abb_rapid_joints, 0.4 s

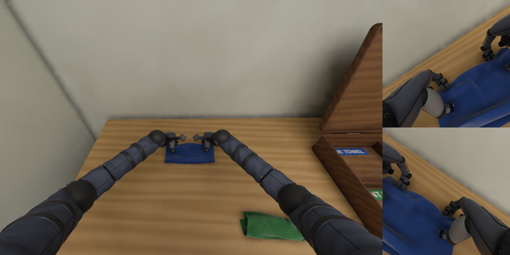R joints 40 15 -49 66 23 -52 40, 650 -76 15, -1 15 -99, 100 6 0, 32, tips 16 27 123, 23 73 125, 6 74 124, -10 40 62, -21 39 56. L joints 43 19 -56 68 26 -51 46, 648 89 15, -1 -16 -99, -100 4 1, 36, tips 16 -23 123, 23 -74 125, 6 -74 124, -10 -40 63, -21 -39 57. Torso joints 774. Base. Head 0 45. Camera 131 0 687, 71 0 -71, 0 -100 0
T_ROB_R: MoveAbsJ [40.3,14.6,-49.4,66.3,22.9,-52.3,40.0], vmax, fine, tool0;
T_ROB_R: g_MoveTo 31.7;
T_ROB_R: Set_thumb [15.7,26.7,122.9];
T_ROB_R: Set_index [23.3,73.0,124.9];
T_ROB_R: Set_middle [6.1,73.7,124.3];
T_ROB_R: Set_ring [-10.1,40.5,61.6];
T_ROB_R: Set_little [-20.6,39.1,55.5];
T_ROB_L: MoveAbsJ [43.0,18.8,-56.3,67.9,26.4,-50.8,45.6], vmax, fine, tool0;
T_ROB_L: g_MoveTo 35.7;
T_ROB_L: Set_thumb [15.9,-23.3,123.2];
T_ROB_L: Set_index [23.0,-73.6,124.5];
T_ROB_L: Set_middle [6.4,-74.3,124.1];
T_ROB_L: Set_ring [-10.0,-40.1,62.7];
T_ROB_L: Set_little [-20.9,-39.1,56.6];
Set_torso [773.6];
Set_base [0.0,0.0,0.0];
Set_head [0.0,45.1];

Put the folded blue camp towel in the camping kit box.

T_ROB_R: MoveAbsJ [39.7,14.9,-49.4,67.2,22.5,-52.7,40.4], vmax, fine, tool0;
T_ROB_R: g_MoveTo 28.3;
T_ROB_R: Set_thumb [15.8,26.4,123.9];
T_ROB_R: Set_index [23.1,69.4,124.8];
T_ROB_R: Set_middle [6.0,70.1,125.1];
T_ROB_R: Set_ring [-10.1,41.5,57.8];
T_ROB_R: Set_little [-20.6,39.6,52.7];
T_ROB_L: MoveAbsJ [42.5,19.3,-56.2,68.9,26.0,-51.1,46.1], vmax, fine, tool0;
T_ROB_L: g_MoveTo 26.1;
T_ROB_L: Set_thumb [14.9,-26.2,123.8];
T_ROB_L: Set_index [23.5,-68.0,123.7];
T_ROB_L: Set_middle [6.4,-67.7,124.7];
T_ROB_L: Set_ring [-9.9,-40.0,58.7];
T_ROB_L: Set_little [-20.7,-39.1,53.8];
Set_base [0.2,0.0,0.0];
